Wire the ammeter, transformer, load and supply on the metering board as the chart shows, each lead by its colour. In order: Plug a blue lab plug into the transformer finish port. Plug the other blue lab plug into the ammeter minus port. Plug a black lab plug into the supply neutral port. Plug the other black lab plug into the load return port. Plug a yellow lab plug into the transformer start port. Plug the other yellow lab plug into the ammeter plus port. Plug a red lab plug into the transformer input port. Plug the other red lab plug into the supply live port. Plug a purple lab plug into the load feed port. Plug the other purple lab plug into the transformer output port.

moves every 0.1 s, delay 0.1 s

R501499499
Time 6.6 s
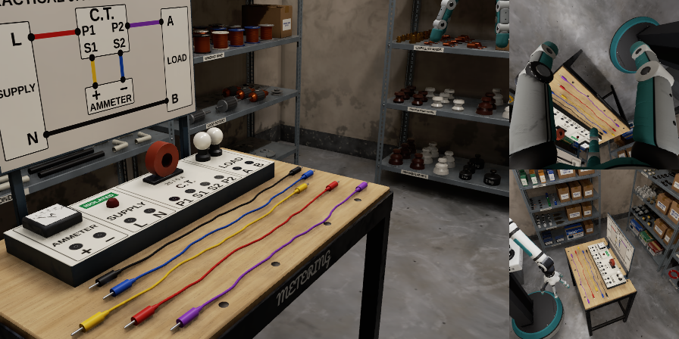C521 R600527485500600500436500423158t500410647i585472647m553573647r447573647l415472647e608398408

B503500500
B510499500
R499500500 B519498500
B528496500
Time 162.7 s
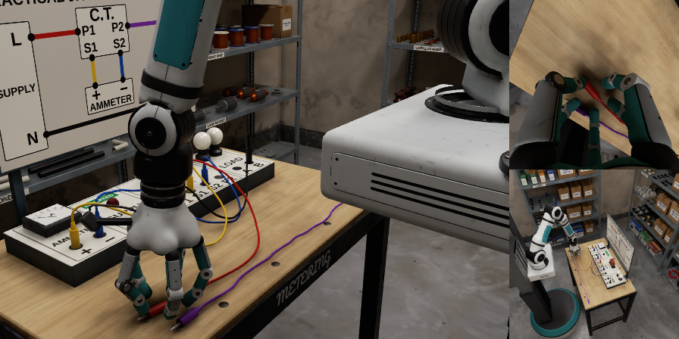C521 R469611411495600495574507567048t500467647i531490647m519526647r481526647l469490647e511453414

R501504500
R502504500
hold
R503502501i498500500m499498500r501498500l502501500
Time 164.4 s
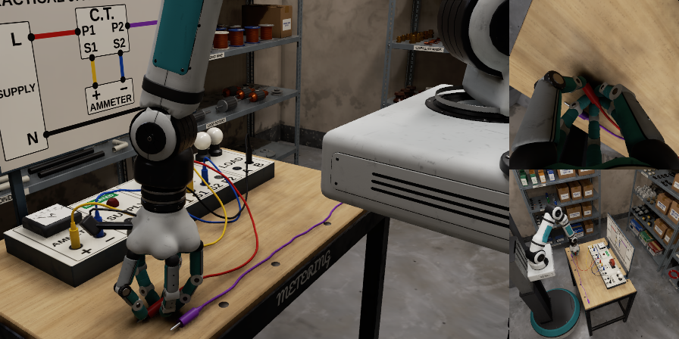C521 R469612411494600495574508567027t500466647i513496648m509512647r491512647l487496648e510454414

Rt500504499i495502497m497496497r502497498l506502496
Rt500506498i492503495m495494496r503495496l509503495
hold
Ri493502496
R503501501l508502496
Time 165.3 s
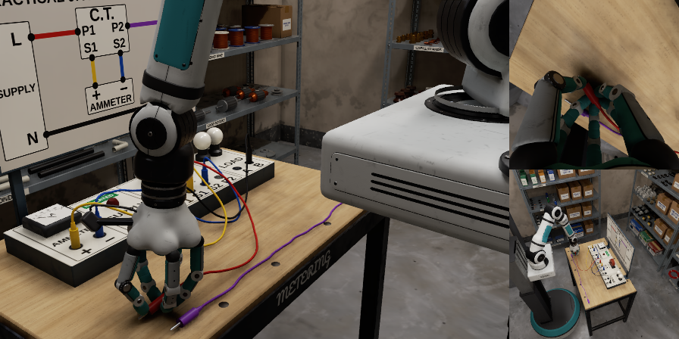C521 R469609411494600495574508567025t500467647i513496647m508511647r492511646l488497648e511453414

R501483500l509501495
hold
hold
hold
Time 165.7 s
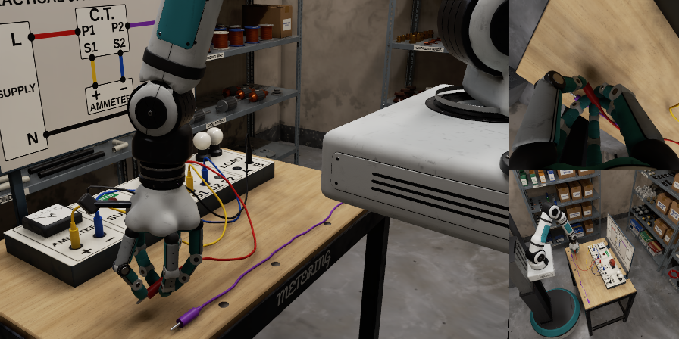C521 R469604411494600495574508567024t500466647i513496647m508511646r492511646l488496647e516448414

hold
R507489505t500507498i490502495m495493496r504493496l511503494
R513478512t500515494i480505488m489485489r510486489l520506487
R514467521501503499500t500523489i471509478m483477480r516478480l530509477
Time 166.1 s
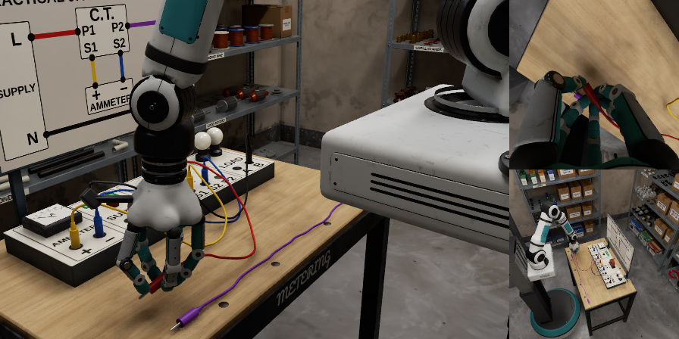C521 R471600413494600495574507567024t500467647i513496647m508511646r492511646l488496647e517447414

R511459528503506497500t500524488i469509476m482475478r517476478l532509474
R502457533505509494500t500516492i468511474l533511472
R491459537506512491500
R481464540507513489500t500517491i469511474m483479479r517480480l532511473
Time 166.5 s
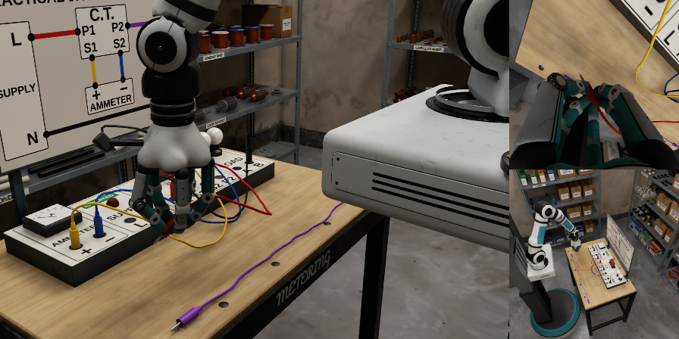C521 R473583426500600500581500559016t500473645i511495646m507507645r493507644l489496647e531438418

R475470542507513489500i470511475
R472477544506514489500
R471484546505514489500
R471492547505513489500
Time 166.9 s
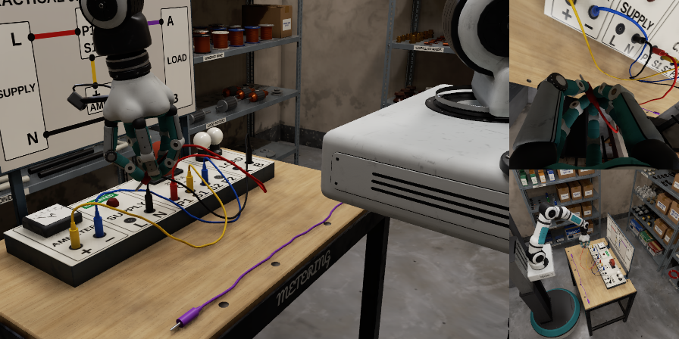C521 R462571444517598507590481540016t500473645i511495646m507507645r493508644l489496647e527440423

R471498548504513489500
R472509546503513490500i470511475m483479480r516480481l532511473
R476520541503512491500
R484530528503508494500
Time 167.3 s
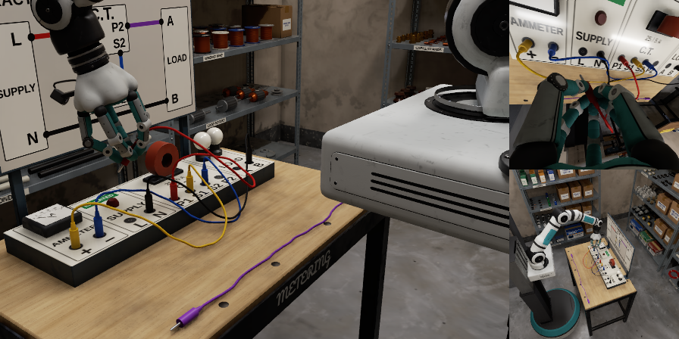C521 R449573465535594507591465520016t500473645i511495646m507508645r493508644l489496647e511456433

R492534515502503497500
R497529506
R500521502500500501500i469512474m483480480
R501510500
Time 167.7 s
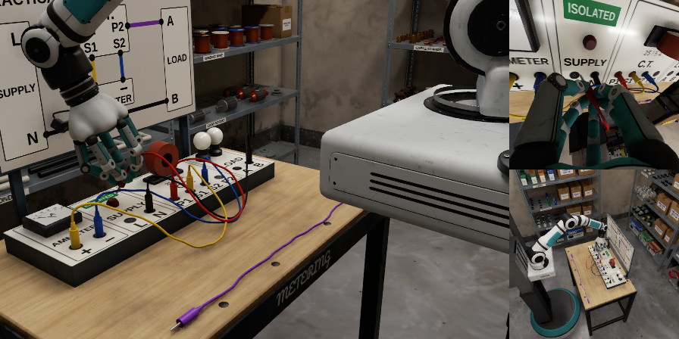C521 R445586471540591506590460514016t500473645i511495646m507508645r493508644l489496647e501472439

R501502500
hold
Rm483480481r516481482l533511472
hold
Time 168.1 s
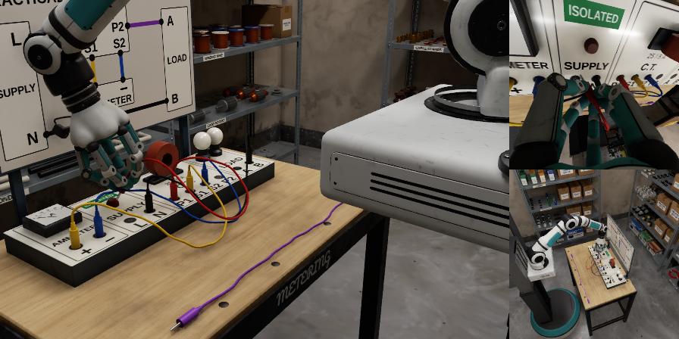C521 R445588471539592506591460514016t500473645i511496646m506508645r493508644l489496647e501474439

hold
hold
hold
hold
